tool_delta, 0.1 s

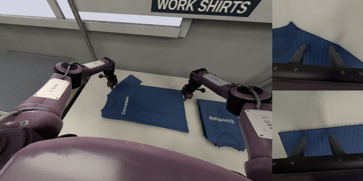R 405 683 412, 0 100 0, -18 0 -98, 56. L -207 682 523, 0 100 0, 18 0 98, 56. Base. Head 11 54. Camera 720, 0 81 58, 100 0 0

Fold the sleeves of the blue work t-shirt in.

R498497515500500500500 L500502514500500500500 B500500500
